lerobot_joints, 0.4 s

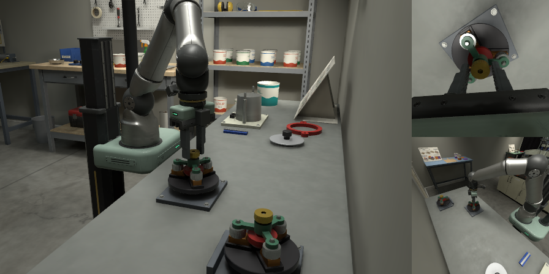R joints 8 29 -49 99 24 63 140, 395 -358 966, 1 0 -100, 43 90 0, 38. Torso joints 449. Base. Camera 697 -1136 1271, -31 90 -30, 94 33 0
{"j1.pos": 8.4, "j2.pos": 28.9, "j3.pos": -49.3, "j4.pos": 99.0, "j5.pos": 24.4, "j6.pos": 63.2, "j7.pos": 140.1, "grip.pos": 35, "t1.pos": 449.0, "forward.pos": 0.0, "left.pos": 0.0, "turn_left.pos": 0.0}

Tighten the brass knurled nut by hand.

{"j1.pos": 16.9, "j2.pos": 25.4, "j3.pos": -37.0, "j4.pos": 98.8, "j5.pos": 17.3, "j6.pos": 61.6, "j7.pos": 91.7, "grip.pos": 35, "t1.pos": 449.0, "forward.pos": 0.0, "left.pos": -0.1, "turn_left.pos": 0.0}
